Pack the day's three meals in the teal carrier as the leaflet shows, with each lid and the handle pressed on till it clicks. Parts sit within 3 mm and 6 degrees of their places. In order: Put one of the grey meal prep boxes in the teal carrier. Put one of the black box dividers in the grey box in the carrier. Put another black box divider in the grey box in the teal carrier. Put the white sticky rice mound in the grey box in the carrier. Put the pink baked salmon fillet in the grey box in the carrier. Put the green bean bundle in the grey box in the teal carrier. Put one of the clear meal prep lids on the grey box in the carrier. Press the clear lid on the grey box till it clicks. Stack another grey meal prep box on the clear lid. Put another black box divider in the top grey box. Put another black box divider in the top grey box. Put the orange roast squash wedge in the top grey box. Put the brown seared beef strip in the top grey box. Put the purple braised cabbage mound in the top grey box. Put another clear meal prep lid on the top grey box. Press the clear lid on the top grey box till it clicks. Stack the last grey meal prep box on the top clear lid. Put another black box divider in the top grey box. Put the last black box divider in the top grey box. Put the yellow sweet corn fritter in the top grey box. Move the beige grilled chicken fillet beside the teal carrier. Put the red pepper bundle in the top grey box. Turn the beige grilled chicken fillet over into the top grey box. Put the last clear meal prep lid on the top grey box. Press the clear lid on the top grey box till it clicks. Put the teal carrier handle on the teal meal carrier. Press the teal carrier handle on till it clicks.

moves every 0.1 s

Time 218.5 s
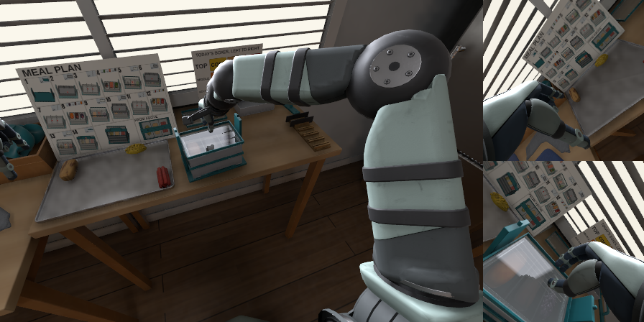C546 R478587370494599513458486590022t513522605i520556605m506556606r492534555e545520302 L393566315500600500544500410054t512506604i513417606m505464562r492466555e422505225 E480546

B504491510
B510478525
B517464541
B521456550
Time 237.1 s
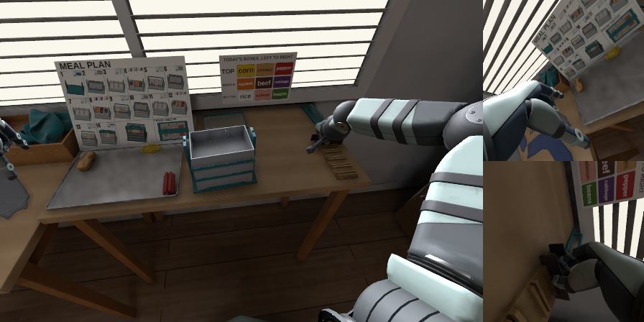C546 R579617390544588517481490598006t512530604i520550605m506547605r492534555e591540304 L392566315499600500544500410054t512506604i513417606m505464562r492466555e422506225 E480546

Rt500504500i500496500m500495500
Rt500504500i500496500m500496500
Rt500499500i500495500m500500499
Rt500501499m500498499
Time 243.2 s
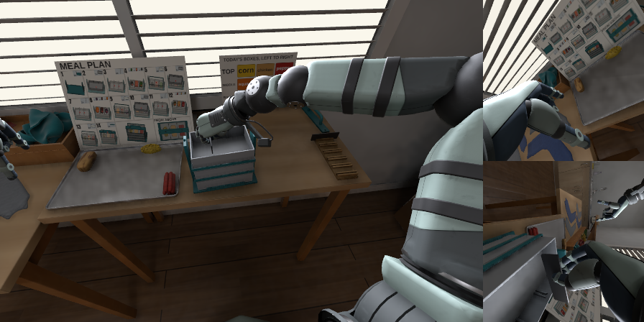C546 R481583350477583551406495465000t512533604i520545605m505543605r492537547e574524301 L392566315500600500544500410054t512506604i513417606m505464562r492466555e422506225 E480546

R501505497
R502502496499501500500
R501501498495501499500
R500501501492500498500
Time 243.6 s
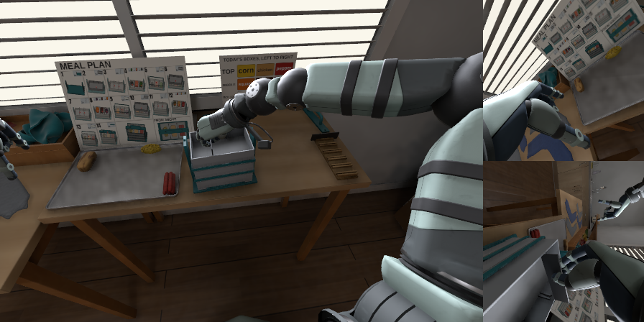C546 R482584350478586547406495466000t512533604i520545605m505543605r492537547e574524302 L392566315500600500544500410054t512506604i513417606m505464562r492466555e422506225 E480546

R500504501494500498500
R500505500
R500503499499500500500
hold
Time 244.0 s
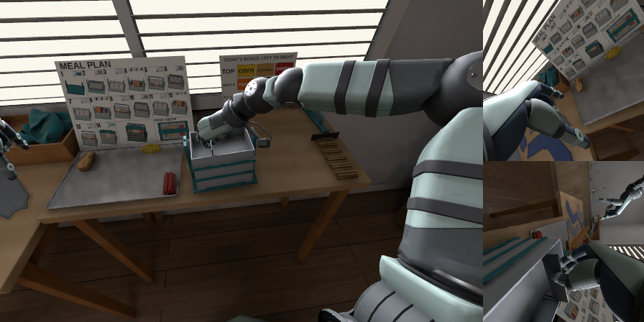C546 R482586350479588543406494466000t512533604i520545605m505543605r492537547e572525303 L392566315500600500544500410054t512506604i513417606m505464562r492466555e422506225 E480546

hold
hold
R501506499
R501513499
R501516499
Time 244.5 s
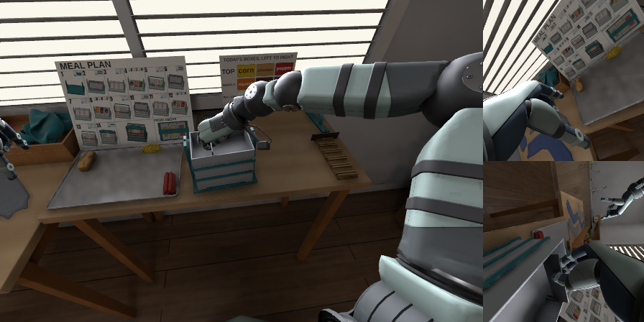C546 R482589350479588543406494466000t512533604i520545605m505544605r492537547e572526304 L392566315500600500544500410054t512506604i513417606m505464562r492466555e422506225 E480546

R501514500501500501500
R500508499
hold
hold
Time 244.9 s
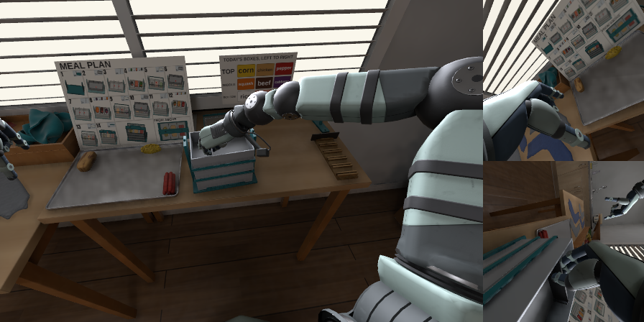C546 R482593350478587544406494466000t512533604i520545605m505544605r492537547e572527305 L392566315500600500544500410054t512506604i513417606m505464562r492466555e422506225 E480546

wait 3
Rt500506498i499497499m500497498
Rt500499500i500499500m500499500
Ri500501500m500501500
hold
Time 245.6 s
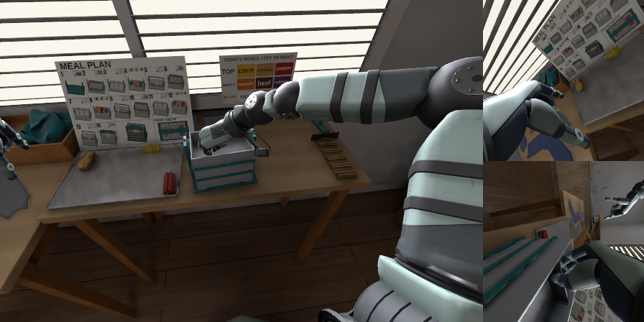C546 R482593350478587544406494466001t512531605i520545605m505544606r492537547e572527305 L392566315500600500544500410054t512506604i513417606m505464562r492466555e422506225 E480546

Rt500500499i500502500m500501500
Rt500499500m500501500
Rt500495500i500505500m500506500
Rt500495500m500507499r500499504
Rt501497500r500497505
